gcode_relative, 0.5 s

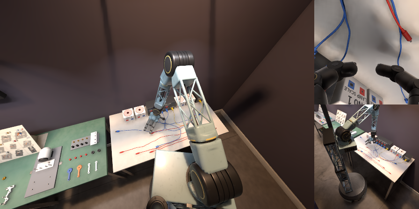R 559 311 978, 5 22 -97, -96 30 1, 32, tips 0 -29 158, 30 125 157, 0 27 161, -30 125 156. Base. Head 6 53. Camera 15 210 1994, 60 6 -80, 10 -100 0

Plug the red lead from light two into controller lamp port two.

G91 G1 X-63.9 Y-11.8 Z-9.9 A-1.9 B0.6 C27.4 S31.5
